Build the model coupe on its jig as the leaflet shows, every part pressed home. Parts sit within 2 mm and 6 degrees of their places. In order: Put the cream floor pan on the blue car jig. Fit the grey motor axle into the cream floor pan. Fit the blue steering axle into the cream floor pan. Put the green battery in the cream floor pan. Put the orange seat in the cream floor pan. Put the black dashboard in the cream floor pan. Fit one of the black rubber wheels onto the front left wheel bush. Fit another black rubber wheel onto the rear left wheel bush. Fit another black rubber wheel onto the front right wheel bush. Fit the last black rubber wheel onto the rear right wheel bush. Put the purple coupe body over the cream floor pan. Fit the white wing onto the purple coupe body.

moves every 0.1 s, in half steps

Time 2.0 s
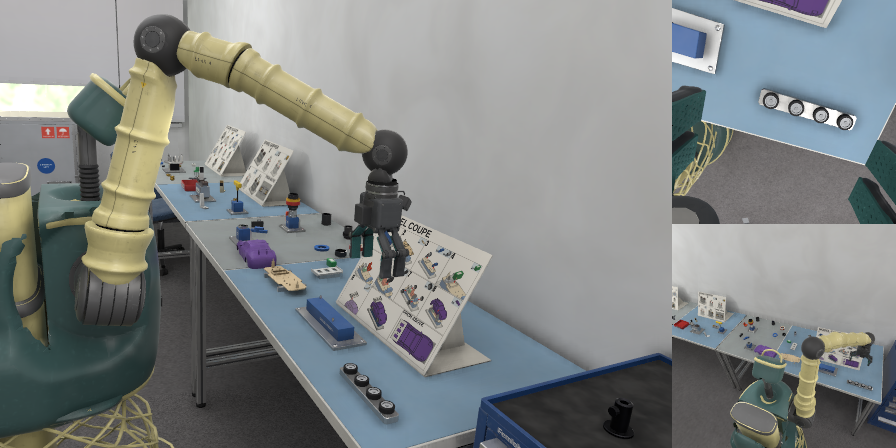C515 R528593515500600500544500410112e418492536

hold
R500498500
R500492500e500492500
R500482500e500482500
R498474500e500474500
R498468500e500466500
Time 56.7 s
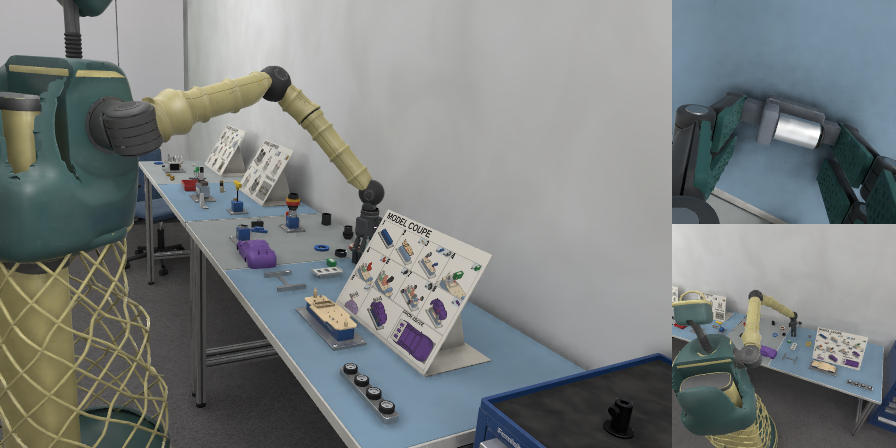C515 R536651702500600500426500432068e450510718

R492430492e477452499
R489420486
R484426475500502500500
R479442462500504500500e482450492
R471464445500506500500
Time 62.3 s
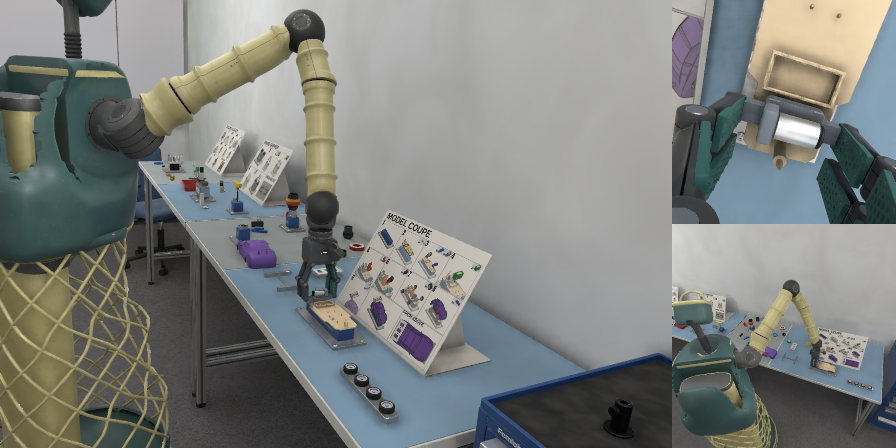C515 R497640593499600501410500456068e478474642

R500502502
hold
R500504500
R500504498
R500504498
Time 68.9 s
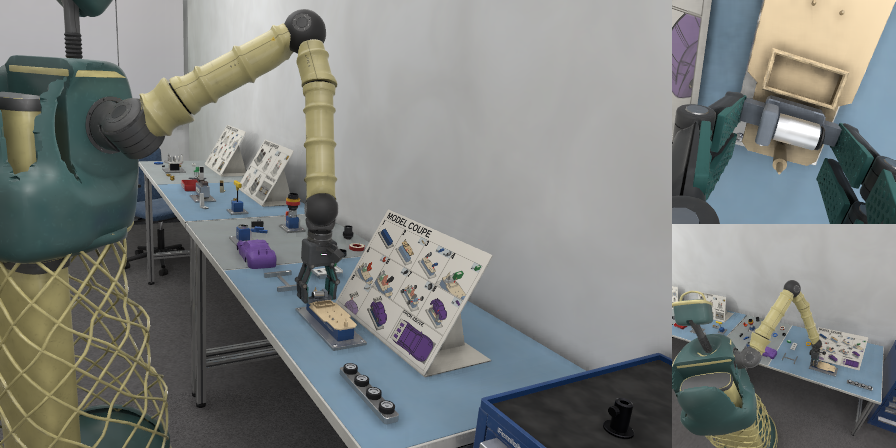C515 R497641593500600501410500455068e478475641

hold
hold
hold
hold
R500500502
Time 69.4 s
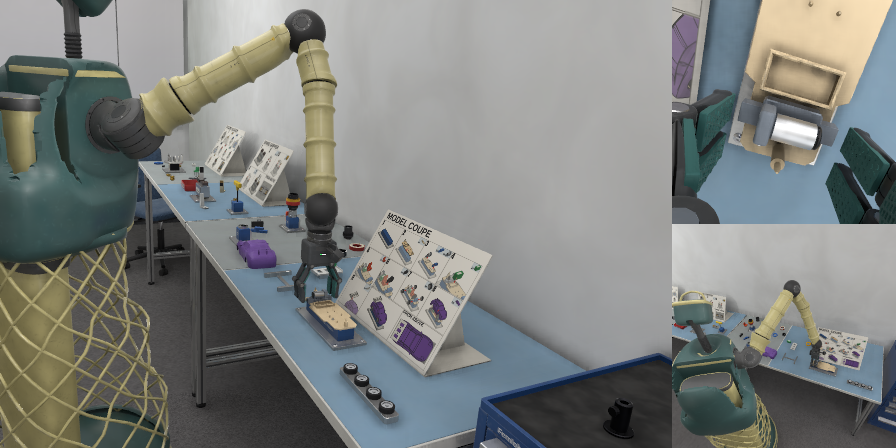C515 R497641593500600501410500456082e478475641

hold
hold
hold
R498482500
R498462500
R496448507
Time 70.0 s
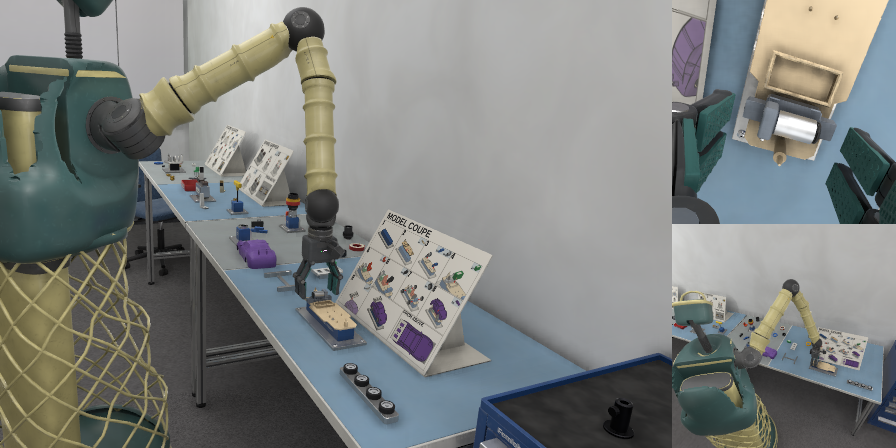C515 R497637593500600501410500455082e476472643

R492448518
R486462536496498499500e468478557
R479482552494496499500
R476496563493496497500
R473500568495496497500
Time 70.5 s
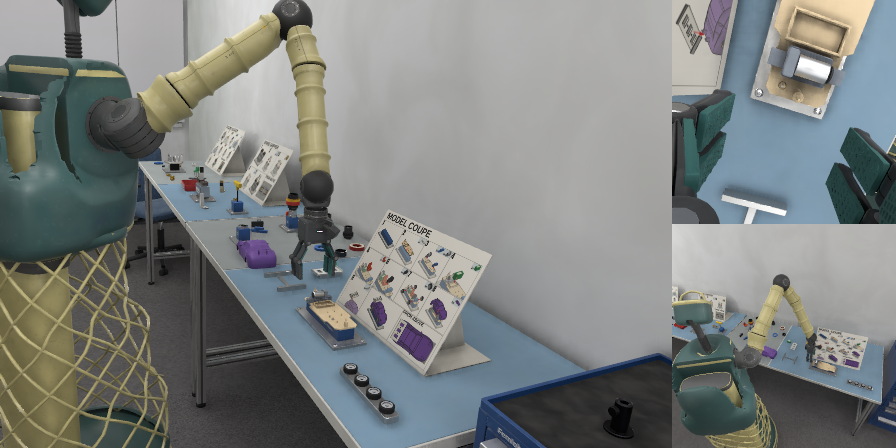C515 R493629604501600497411500454082e468465656

R472498566495496497500e468484540
R472498566495496497500
R474498564495496497500
R478498554496496499500
R483500541
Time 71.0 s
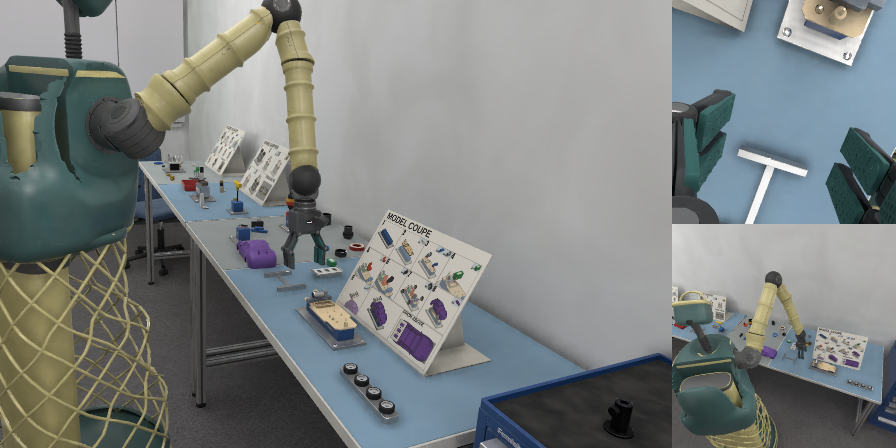C515 R486629621504600492413499450082e459461666

R489500531498498499500
R493500516e494498508
hold
R500500500
hold
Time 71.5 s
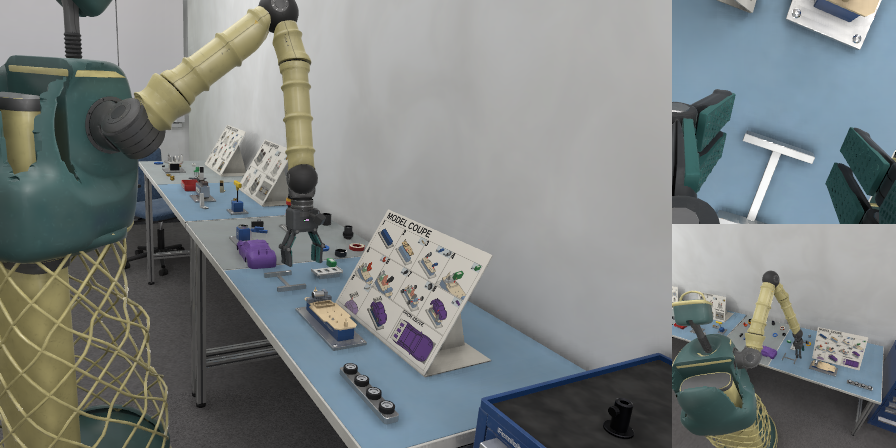C515 R485629625505599491414499449082e458460669

hold
hold
R492496520502502500505
R484492547502504501500
R477488569502504501500
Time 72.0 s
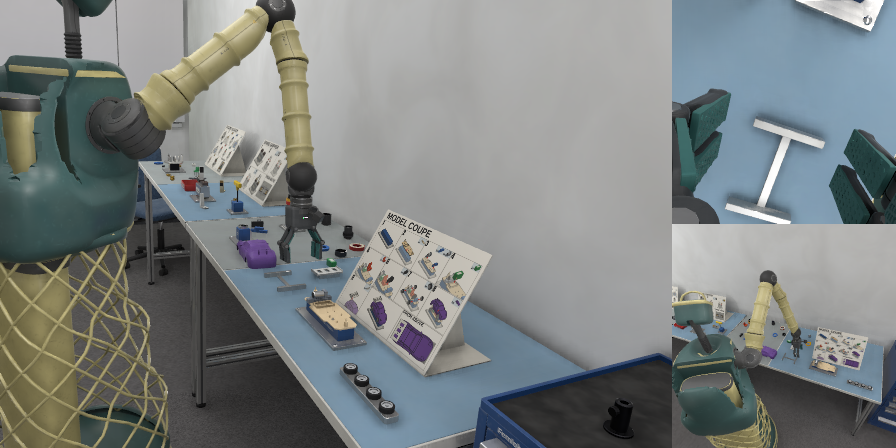C515 R483628632504600492413499451087e455460673

R471484585502506501497e439498582
R468482590502506501500
R470484591502506501500
R472484591504508501500e421500576
R472486589504508501500
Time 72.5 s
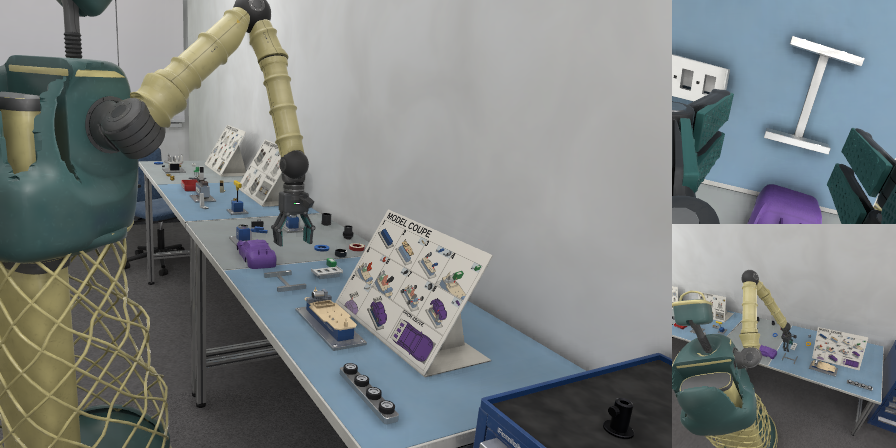C515 R475624657503600494410500457084e435459696

R470486589505506503500
R469486587505506503500e419504556
R471484587504506501500
R471482587504506501500
R472482589505506503500e434492524
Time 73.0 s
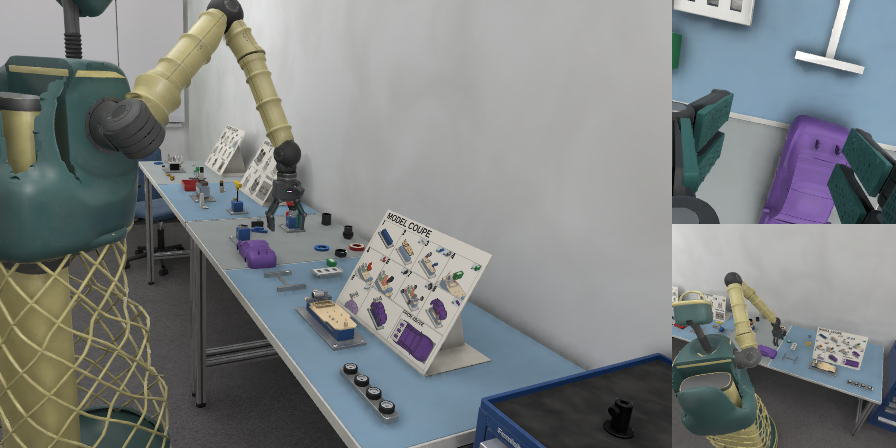C515 R466620682501600497407500463084e411460712

R473486588505506503500e450484506
R473490586504506501500e471474488
R471492587504508501500e486468477
R471494587502508501500e488476482
R470498589502508501500e479490497
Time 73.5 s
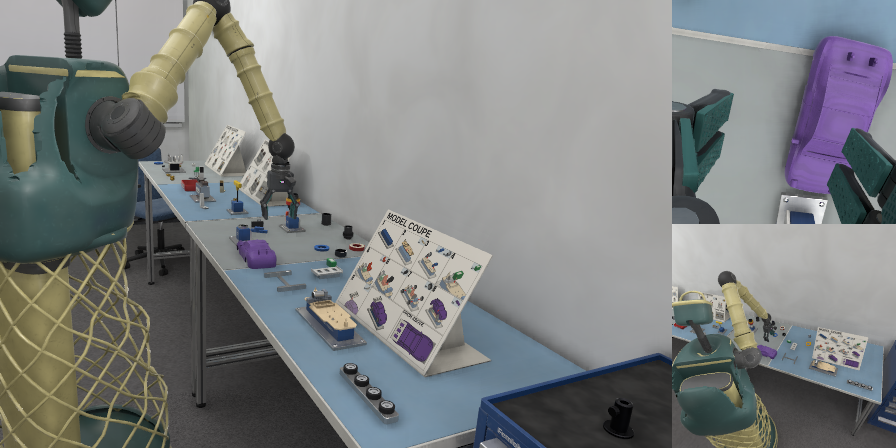C515 R459618706500600499405499469084e401455711

R468500590502508501500e482494500
R465502586502508501500e489494498
R465504586502508500500e493496497
R467506586500508500500e494500501
R467504588500508500500e495504505
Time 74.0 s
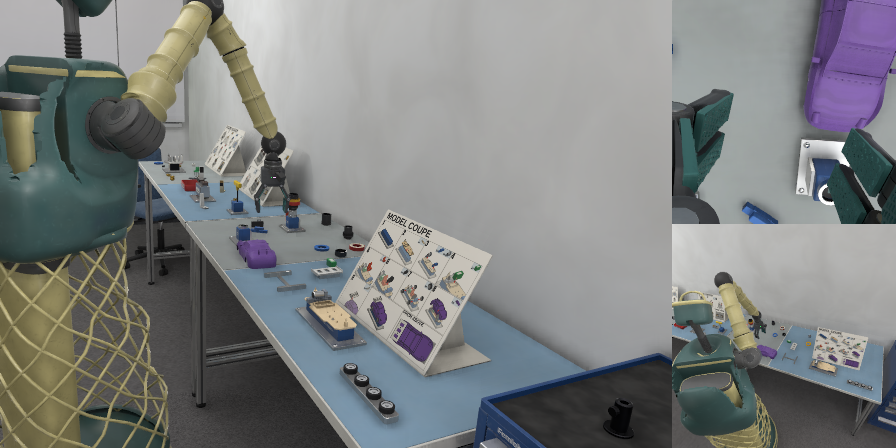C515 R450619728500600499403499476084e395455713

R468504590502508501500e497506507
R469504587502508501500e501508506
R468504583502508500500e504510507
R468504583502508500500e495512514
R466504584500510500500e493516516
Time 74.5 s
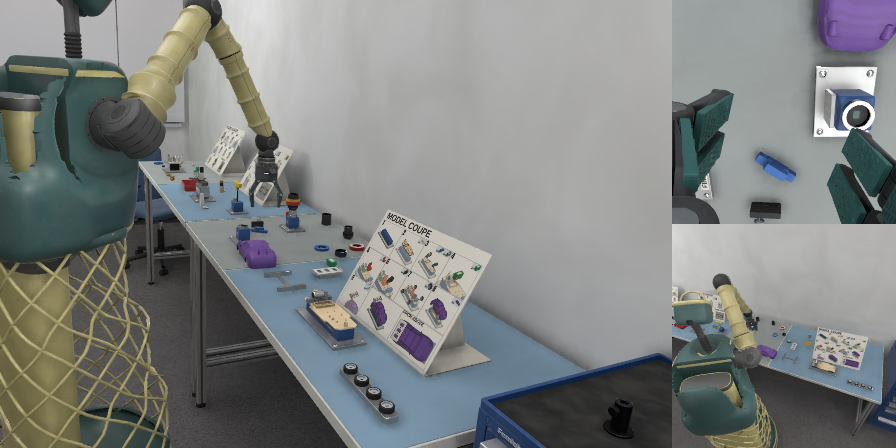C515 R440620755500600500401500485084e393458716

R467504588500510500500e503518514
R470506589502508501500e509520514
R472520583502508501500e515530521
R476534573502508500500e509542531
R481546560502508500500
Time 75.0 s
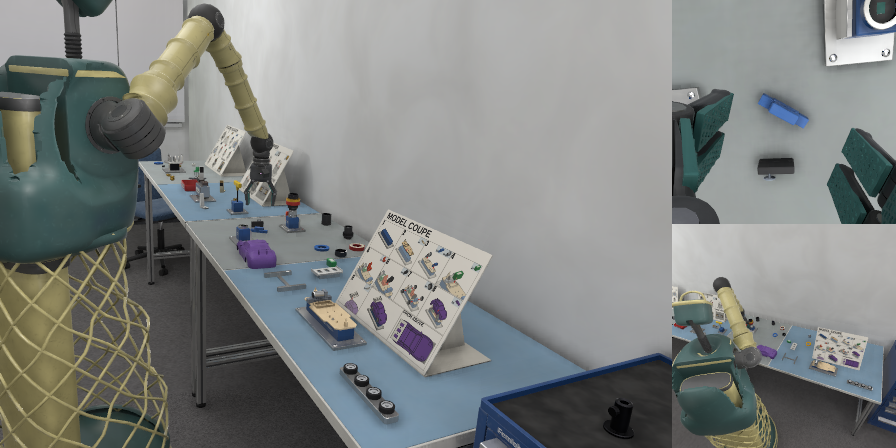C515 R433626777500600500400500494084e393466723

R484552545502506500500
R490546529500504500500
R494534520500504500500
R498518509
R499504502502500500500
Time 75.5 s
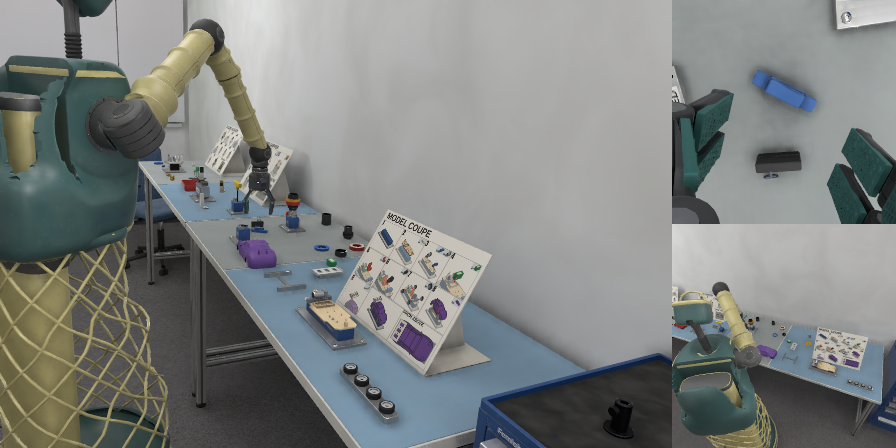C515 R431635784499600499400499497084e392477730

hold
hold
hold
hold
R502508491500504500495
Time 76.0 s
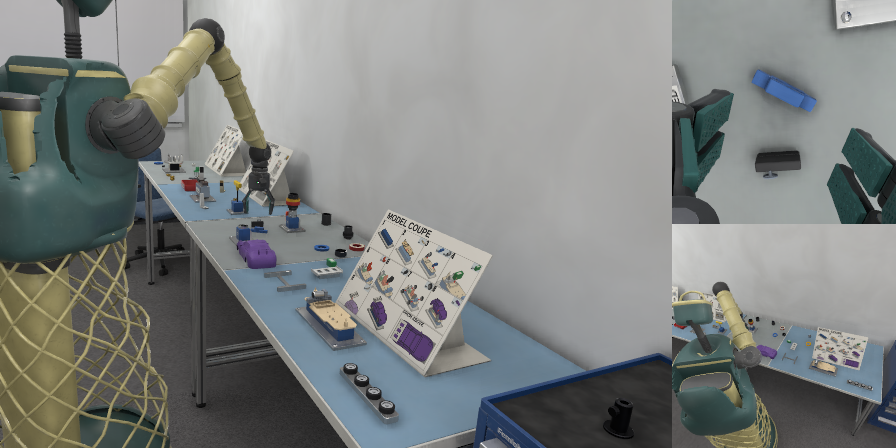C515 R431635783500600500400500497084e392477730

R502516483500510500500
R502526475500516500500
R503532469500518500500
R502536467502518500500
R502538473502516500500
